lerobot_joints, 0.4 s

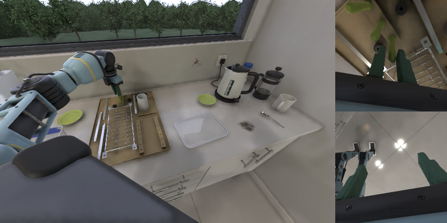R joints 125 79 -74 123 108 -111 36, 354 -381 1107, 0 0 -100, 20 -98 0, 90. L joints 105 57 -75 51 81 -94 -12, 561 581 956, 0 0 -100, -9 -100 0, 20. Torso joints 436. Base. Head 26 43. Camera 172 37 1352, 65 33 -68, 45 -90 0
{"right_j1.pos": 124.9, "right_j2.pos": 79.1, "right_j3.pos": -74.3, "right_j4.pos": 123.4, "right_j5.pos": 107.8, "right_j6.pos": -111.0, "right_j7.pos": 36.3, "right_grip.pos": 81, "left_j1.pos": 105.5, "left_j2.pos": 56.8, "left_j3.pos": -75.3, "left_j4.pos": 50.9, "left_j5.pos": 81.2, "left_j6.pos": -93.6, "left_j7.pos": -11.8, "left_grip.pos": 18, "t1.pos": 435.8, "forward.pos": 0.0, "left.pos": 0.0, "turn_left.pos": 0.0, "pan.pos": 26.5, "tilt.pos": 43.1}

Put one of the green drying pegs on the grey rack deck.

{"right_j1.pos": 124.9, "right_j2.pos": 79.1, "right_j3.pos": -74.3, "right_j4.pos": 123.4, "right_j5.pos": 107.8, "right_j6.pos": -111.0, "right_j7.pos": 36.3, "right_grip.pos": 81, "left_j1.pos": 106.1, "left_j2.pos": 56.9, "left_j3.pos": -75.1, "left_j4.pos": 51.0, "left_j5.pos": 81.1, "left_j6.pos": -94.3, "left_j7.pos": -11.7, "left_grip.pos": 0, "t1.pos": 435.8, "forward.pos": 0.0, "left.pos": 0.0, "turn_left.pos": 0.0, "pan.pos": 26.5, "tilt.pos": 43.1}
